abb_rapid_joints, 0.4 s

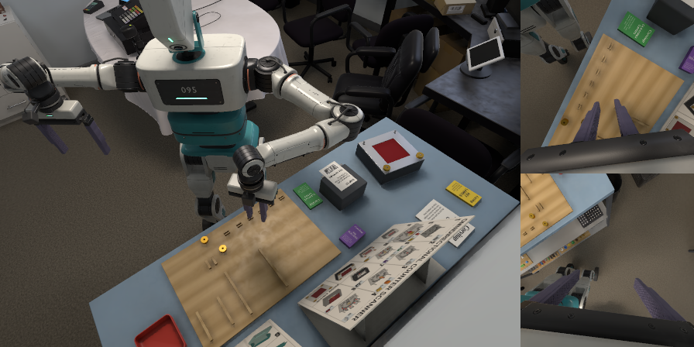R joints 124 68 -89 119 -62 112 -123, 329 -304 307, 0 -1 -100, -1 -100 1, 128. L joints 86 49 -82 109 -90 96 46, 433 216 127, -1 0 -100, 23 97 0, 34. Torso joints 395. Base. Camera 905 325 930, -62 -11 -78, -8 99 -7
T_ROB_R: MoveAbsJ [124.2,68.1,-88.9,118.6,-62.0,112.0,-123.5], vmax, fine, tool0;
T_ROB_R: g_MoveTo 128.0;
T_ROB_L: MoveAbsJ [86.1,49.4,-82.0,109.2,-90.3,95.8,46.4], vmax, fine, tool0;
T_ROB_L: g_MoveTo 33.9;
Set_torso [394.8];
Set_base [0.0,0.0,0.0];

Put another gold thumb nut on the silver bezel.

T_ROB_R: MoveAbsJ [124.0,68.2,-89.0,118.8,-62.1,111.7,-123.4], vmax, fine, tool0;
T_ROB_L: MoveAbsJ [84.9,29.4,-84.5,92.0,-94.2,92.9,54.1], vmax, fine, tool0;
Set_torso [396.8];
